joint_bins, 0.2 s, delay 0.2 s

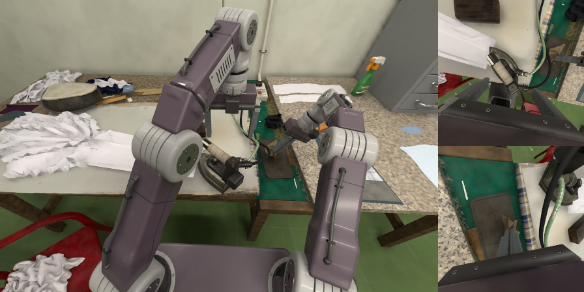R joints 18 51 54 26 86 155, 525 -219 34, -2 47 -88, -4 88 47, 2. L joints -30 32 34 0 113 30, 407 -14 231, 0 0 -100, 0 -100 0, 110. Torso joints 473. Camera 22 2 585, 68 3 -73, 4 -100 0

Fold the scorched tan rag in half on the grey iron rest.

134 137 120 127 130 122 3 128 128 128 128 128 128 255 128
